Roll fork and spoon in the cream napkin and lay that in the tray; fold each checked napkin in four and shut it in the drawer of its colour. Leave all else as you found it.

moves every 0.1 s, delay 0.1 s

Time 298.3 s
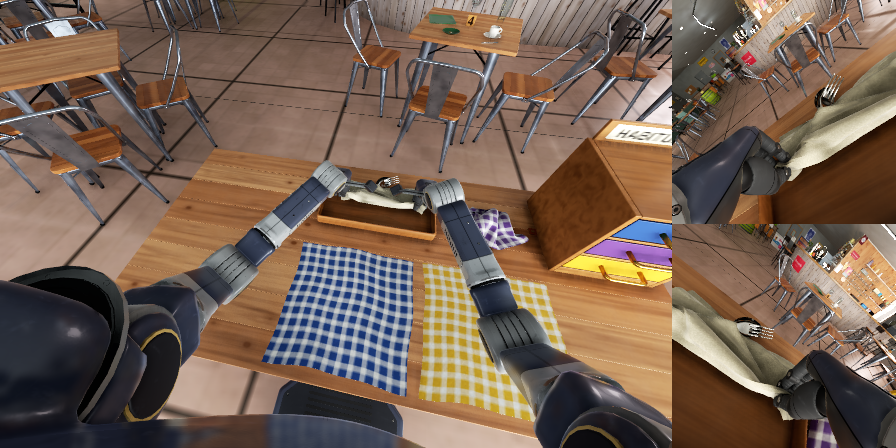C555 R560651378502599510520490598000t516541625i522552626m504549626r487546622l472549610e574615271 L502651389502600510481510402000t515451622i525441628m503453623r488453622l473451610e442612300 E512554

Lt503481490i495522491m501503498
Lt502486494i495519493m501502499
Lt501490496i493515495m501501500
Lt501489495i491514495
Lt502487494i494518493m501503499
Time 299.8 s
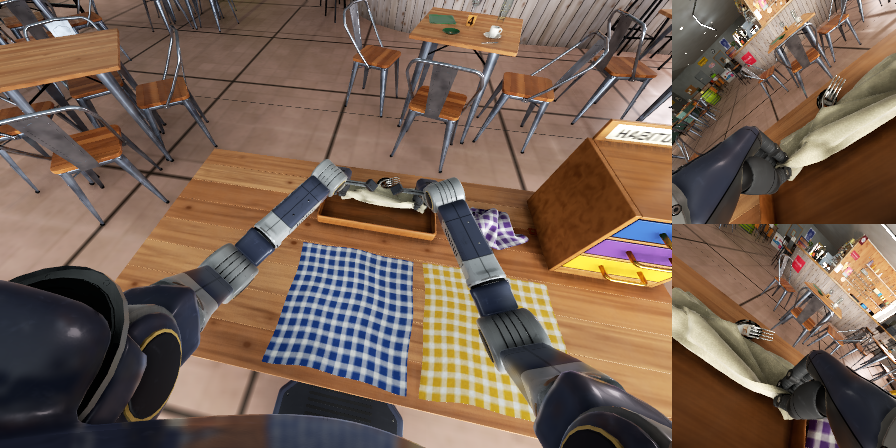C555 R560649378503599510520490598000t515541625i522552626m504549626r487546622l472549610e574615272 L502649389502599510480510402000t515451623i516438628m503454624r488453622l473451610e443612301 E512554

R499491500 L499491499t503478488i504528490
R500490499 L500490500t503476488m501504498
R500490499 L500491500i503529489m501504497
R500491499 L500491499t502475487
R500492499e505496503 L500491499m501504498
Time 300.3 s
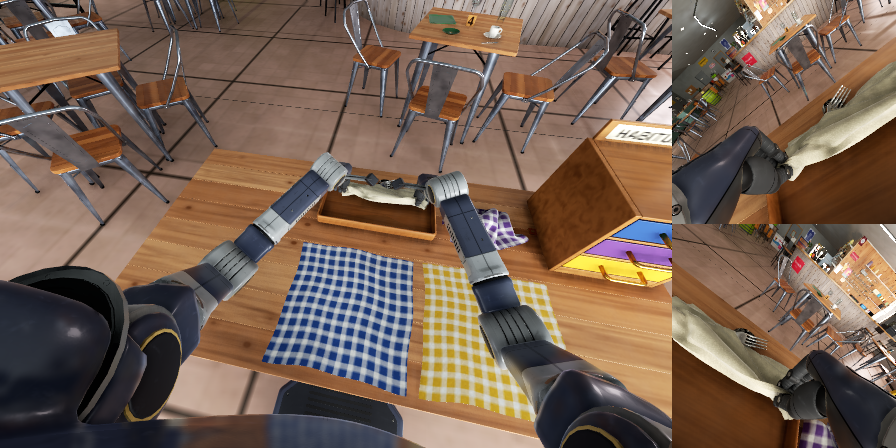C555 R560645378503599510520490598000t515541625i522552626m504549626r487546622l472549610e574614273 L502645389502600510481510402000t518451623i520438628m504456623r488453622l473451610e442611302 E512554

R500492499 L500492499t501474486
R500492499 L500492498i499530488
R500492498 L499492498t501473485m500503498
R500492498 L499492499i498531488
R500492498 L499492499t501472484
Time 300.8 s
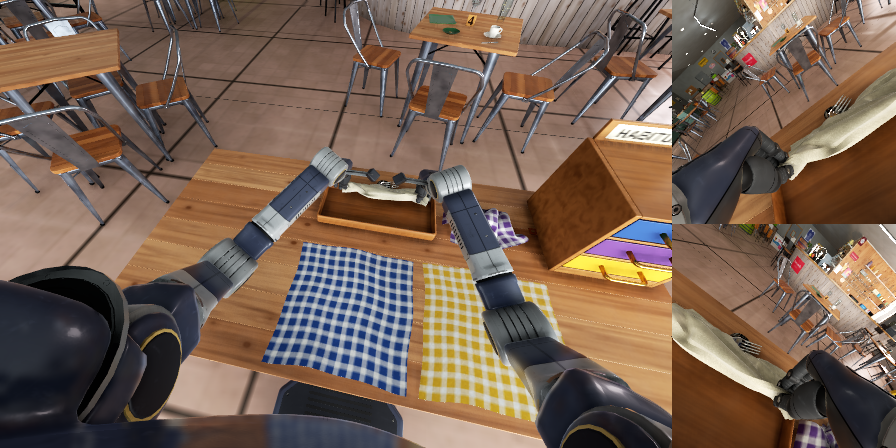C555 R560641378502599510520490598000t515541625i522552626m504549626r487546622l472549610e576612274 L502641389502599510480510402000t519451623i521438628m505457622r488453622l473451610e442610303 E512554

R500493498 L499493498
R500494498 L499494498
R500495498 L499495499
R500496499 L500496499
hold
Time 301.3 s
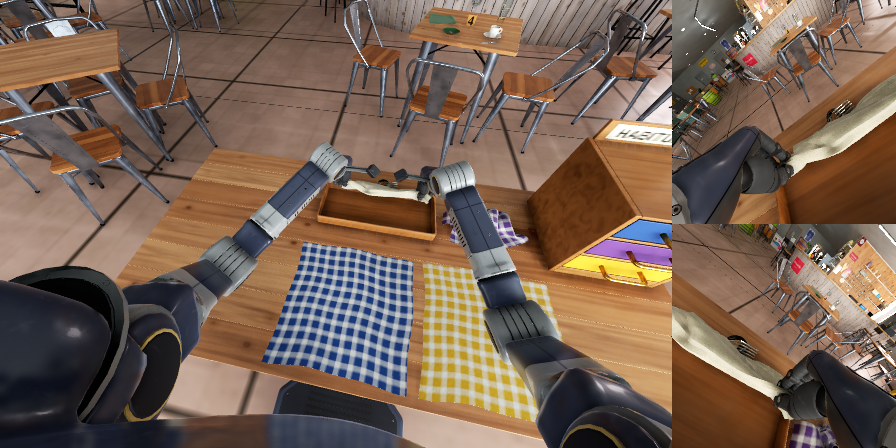C555 R560638377502599510520490598000t516541625i522552626m504549626r487546622l472549610e576612274 L502638389502600510481510402000t519451623i524438628m505459621r488453622l473451610e442610303 E512554

hold
R500499498
hold
hold
hold
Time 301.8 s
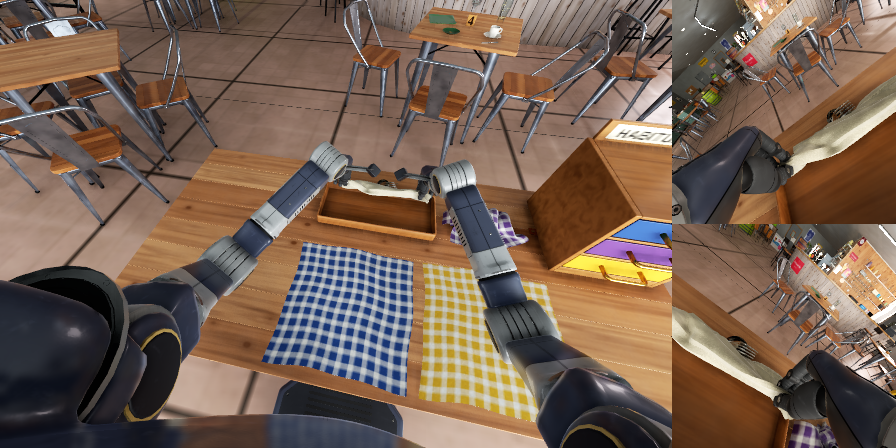C555 R560638377502599510520490598000t516541625i522552626m504549626r487546622l472549610e576612274 L502638389502600510481510402000t519451623i524438628m505459621r488453622l473451610e442610303 E512554

hold
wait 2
R500504499 L499503498
R500508499 L499508498
R499512498499500501500 L499512499499500500500
R499514498 L500514499
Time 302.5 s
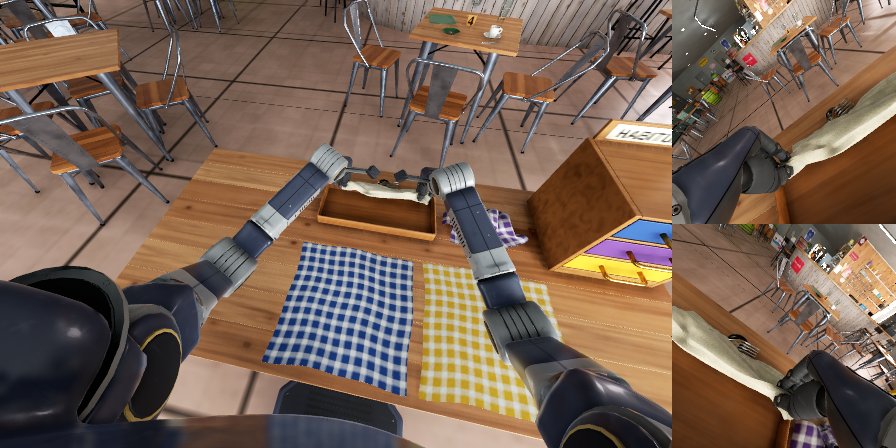C555 R560640377502599510520490598000t516541625i522552626m504549626r487546622l472549610e576613273 L502640389502600510481510402000t519451623i524439628m505459621r488453622l473451610e442610303 E512554

R500515498499500500500 L499516498499500500500
R500516498498500500500 L499516497499500501500
R500516498 L500515498498500501500
R500515498499500500500 L500515498
R500512498499500500500 L499512499499500500500e499499501
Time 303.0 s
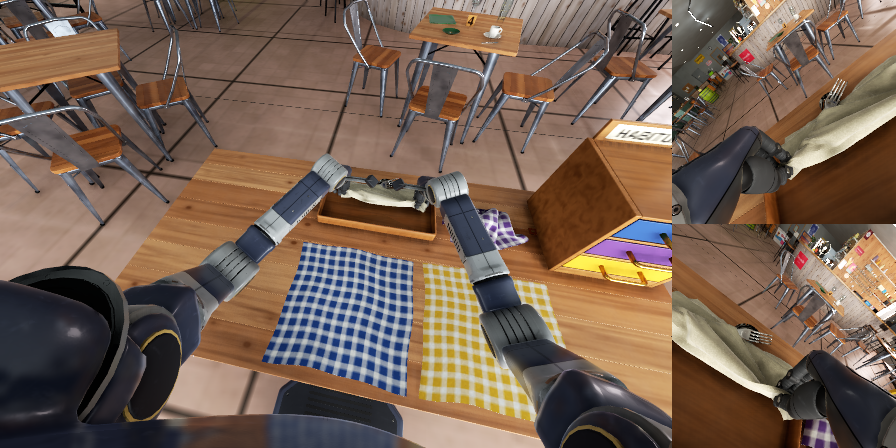C555 R560649377502600507520493598000t515541625i522552626m504549626r487546622l472549610e574614272 L502649388501600506480507402000t518451623i524439628m505459621r488453622l473451610e443612301 E512554

R499510498498500501500 L499511498499500500500
R499508497 L499508497499500500500
R499506496499500500500 L499507495498500500500
R499505495498500500500 L499505495498500500500
R499505494 L498505494498500501500
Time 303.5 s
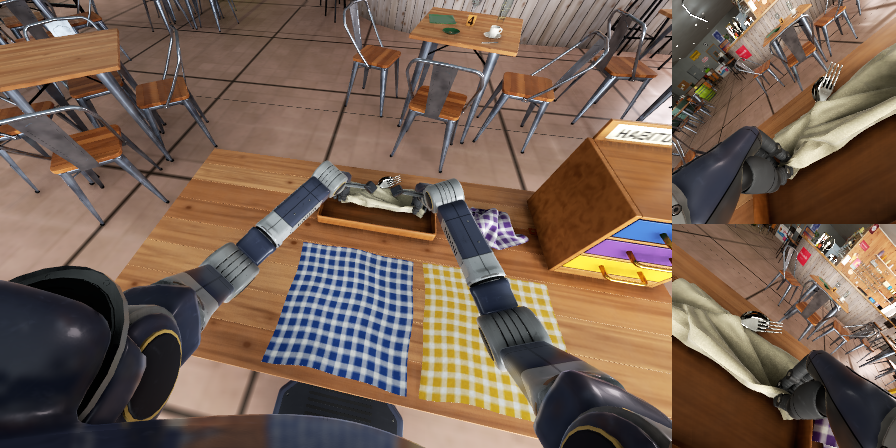C555 R560654376501600504520496598000t516541625i522552626m504549626r487546622l472549610e574615272 L502654387501600504481504402000t518451623i524439628m505459621r488453622l473451610e443612301 E512554

R499504494499500500500 L498506493498500501500
R499502493499500500500 L497505493
R500501493498500500500 L497504492
R500501492 L497503492498500501500
R500501492 L496503492
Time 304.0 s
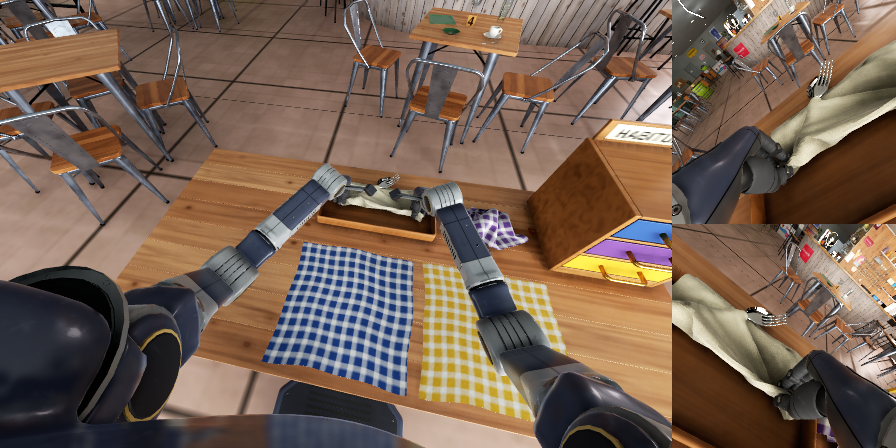C555 R559656373500600502519498598000t516541625i522553626m504549626r487546622l472549610e573616270 L502655384501600503480503402000t518451623i525439628m505459621r488453622l473451610e443613299 E512554

R500501491 L496503492
R500500491499500500500 L496503491
R500500491 L496503491
R500500491 L496503491499500501500
R500500491 L496502491
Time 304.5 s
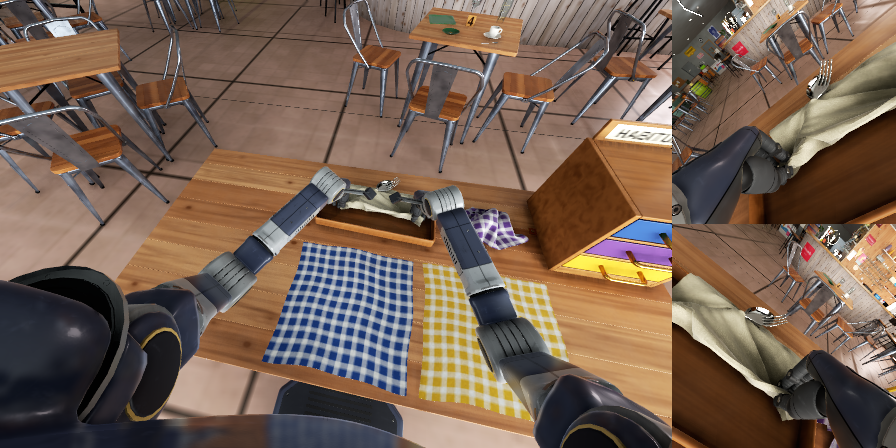C555 R558656369500600501519499598000t516541625i522553626m504549626r487546622l472549610e573618267 L501655381501600502480502402000t518451623i524439628m505459621r488453622l473451610e441616296 E512554

R500500492 L496502492
R500500493 L496503492
R500500493499500500500 L496503492
R500500493 L497502493499500501500
R500500494 L497502494
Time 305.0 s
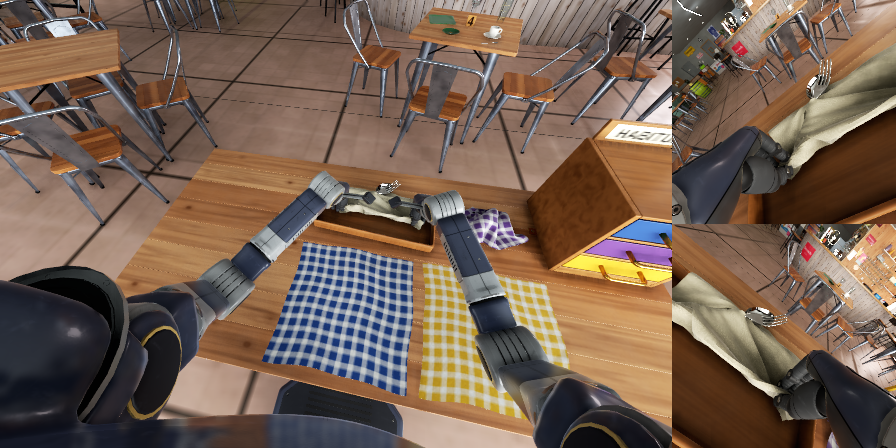C555 R557656366500600501519499598000t516541625i522553626m504549626r487546622l472549610e573619264 L500655377501600501480502402000t518451623i525439628m505459621r488453622l473451610e441617294 E512554

R501500496 L497503495
R501500497
L498502498499500501500
hold
hold
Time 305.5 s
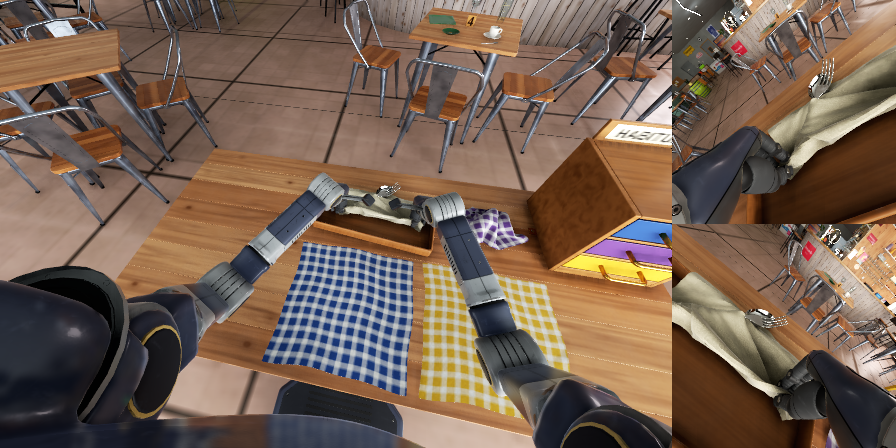C555 R557656365500600500519500598000t516541625i522553626m504549626r487546622l472549610e573620264 L500655376501600501480501402000t518451623i525439628m505459621r488453622l473451610e440618293 E512554

R501500499
hold
hold
hold
hold
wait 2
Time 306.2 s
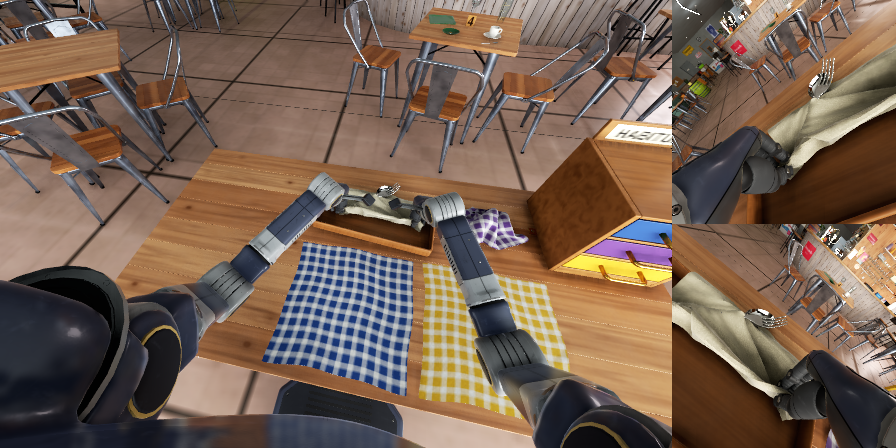C555 R557656365500600500519500598000t516541625i522553626m504549626r487546622l472549610e573620264 L500655376501600501480501402000t518451623i525439628m505459621r488453622l473451610e440618293 E512554

hold
hold
L499501501
L500501503
L500501505
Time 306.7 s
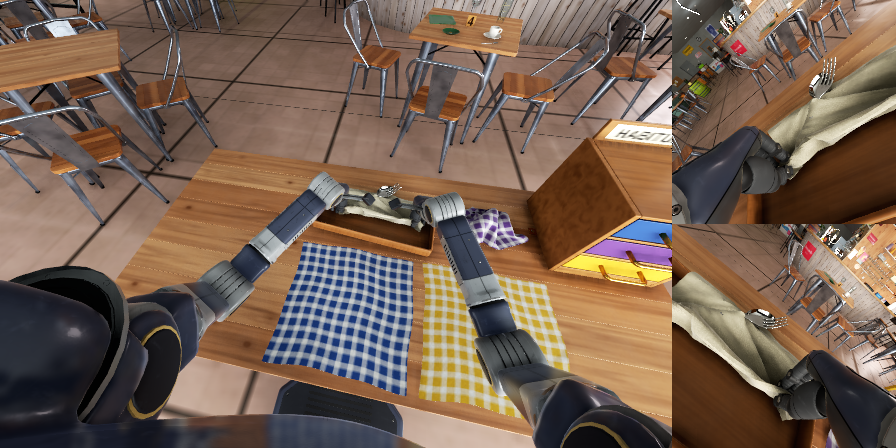C555 R557656365500600500519500598000t516541625i522553626m504549626r487546622l472549610e573620264 L500655377500600501480501402000t518451623i524439628m505459621r488453622l473451610e441617294 E512554

L500500506
L501500507501500500500
L502500508
L502499508501499500500
L502499509
